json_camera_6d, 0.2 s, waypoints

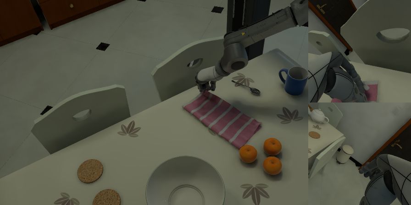R -75 -490 1310, 14 65 75, -88 42 -20, 104, tips 9 -10 133, 25 112 135, 7 113 135, -11 113 131. L 220 -53 1359, 13 63 76, 97 7 -23, 0, tips 19 -46 123, 20 -57 124, 7 -48 67, -11 -46 60. Camera 1057, -13 -65 -75
{"right": {"position": [-0.075, -0.490, 1.310], "rotation": [0.446, 0.638, -0.628, -0.885, 0.421, -0.201], "gripper": 0.104, "thumb": [0.009, -0.010, 0.133], "index": [0.025, 0.112, 0.135], "middle": [0.007, 0.113, 0.135], "ring": [-0.011, 0.113, 0.131]}, "left": {"position": [0.220, -0.053, 1.359], "rotation": [0.197, -0.771, 0.606, 0.971, 0.071, -0.227], "gripper": 0.000, "thumb": [0.019, -0.046, 0.123], "index": [0.020, -0.057, 0.124], "middle": [0.007, -0.048, 0.067], "ring": [-0.011, -0.046, 0.060]}}

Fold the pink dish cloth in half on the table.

{"right": {"position": [-0.075, -0.490, 1.310], "rotation": [0.446, 0.637, -0.629, -0.885, 0.420, -0.202], "gripper": 0.104, "thumb": [0.009, -0.010, 0.133], "index": [0.025, 0.112, 0.135], "middle": [0.007, 0.113, 0.135], "ring": [-0.011, 0.113, 0.131]}, "left": {"position": [0.221, -0.055, 1.373], "rotation": [0.199, -0.758, 0.622, 0.972, 0.070, -0.226], "gripper": 0.000, "thumb": [0.020, -0.054, 0.119], "index": [0.021, -0.048, 0.120], "middle": [0.007, -0.048, 0.068], "ring": [-0.011, -0.046, 0.060]}}
